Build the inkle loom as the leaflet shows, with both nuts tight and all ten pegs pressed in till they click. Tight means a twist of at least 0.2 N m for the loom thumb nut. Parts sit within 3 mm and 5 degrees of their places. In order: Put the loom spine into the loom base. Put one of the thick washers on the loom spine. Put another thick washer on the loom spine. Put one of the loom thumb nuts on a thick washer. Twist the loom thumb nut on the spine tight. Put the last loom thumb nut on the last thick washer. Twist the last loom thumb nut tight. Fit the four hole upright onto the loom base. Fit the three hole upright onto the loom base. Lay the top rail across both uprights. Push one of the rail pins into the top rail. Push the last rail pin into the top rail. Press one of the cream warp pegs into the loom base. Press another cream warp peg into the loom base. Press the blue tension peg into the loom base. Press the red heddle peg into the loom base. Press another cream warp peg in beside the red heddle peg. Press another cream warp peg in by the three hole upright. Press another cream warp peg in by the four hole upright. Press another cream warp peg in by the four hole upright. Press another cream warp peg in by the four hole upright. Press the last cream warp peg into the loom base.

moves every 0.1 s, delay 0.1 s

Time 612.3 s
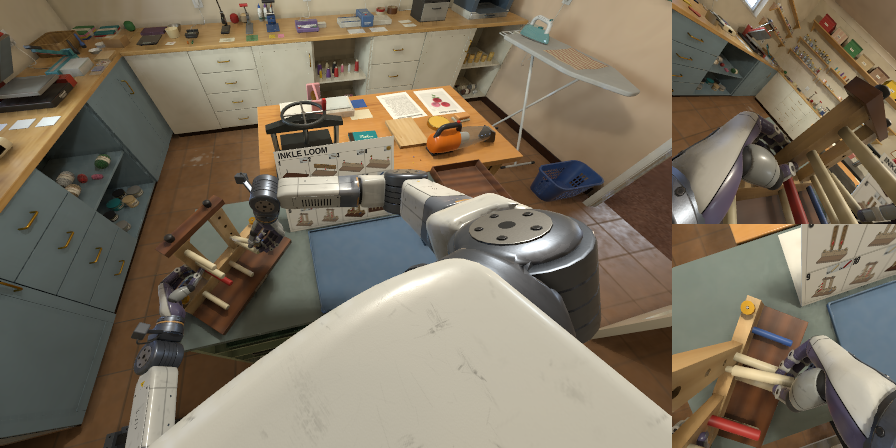C555 R440650336441568456539571558007t515535624i521558626m504555625r487552622l473553609e541598342 L401653316548511587588502452016t518468624i521437627m504437626r487438622l473441608e433631191

hold
Rt503509497
R499501502500501500500
R499501502500502500500i500490497
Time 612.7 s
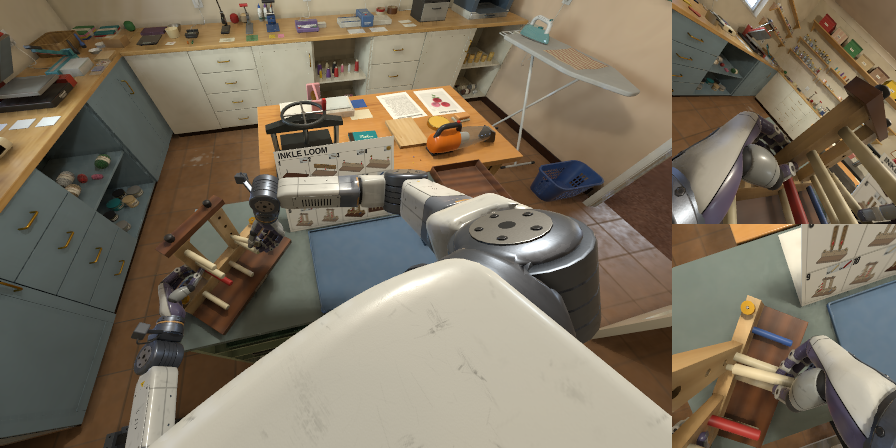C555 R440650336441568456539571558007t515535624i520558625m504555625r487552622l473553609e541598342 L401653316548511587588502452016t518468624i521437627m504437626r487438622l473441608e433631191

R499501502501502501500t502510497
R499500502501502501500t502511497
R500500503500503501500i500489496
R500500503500503500500
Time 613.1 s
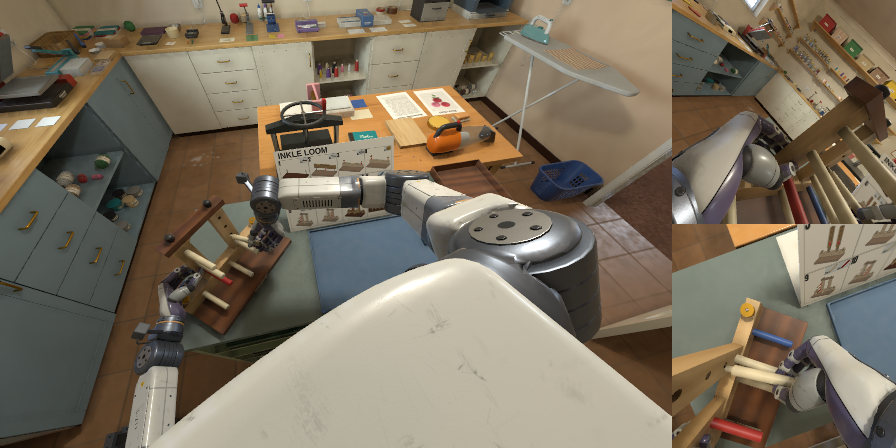C555 R439650337439568458540571558007t515535624i521558626m504555625r487552622l473553609e541598342 L401653316548511587588502452016t518468624i521437627m504437626r487438622l473441608e433631191

R500500502500502500500t503510497i499490496
R500500502500501500500
hold
hold
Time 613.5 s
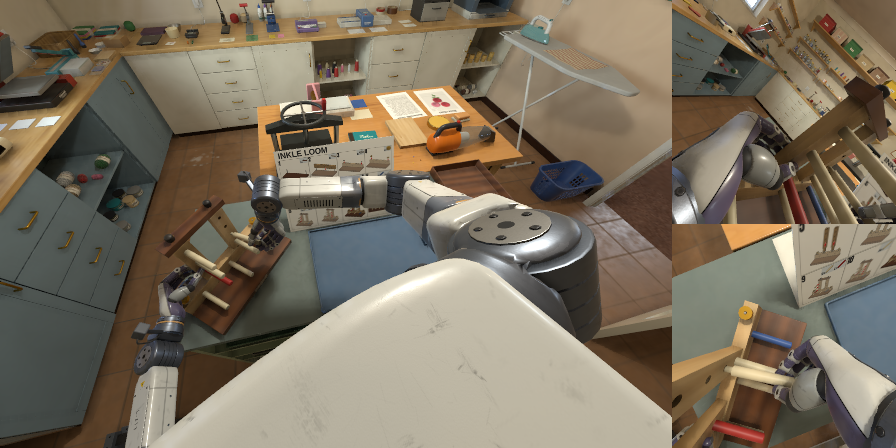C555 R440650337438567460541571557007t515535624i521558625m504555625r487552622l473553609e542598342 L401653316548511587588502452016t518468624i521437627m504437626r487438622l473441608e433631191

hold
R499502500
hold
R499502500
R498502500
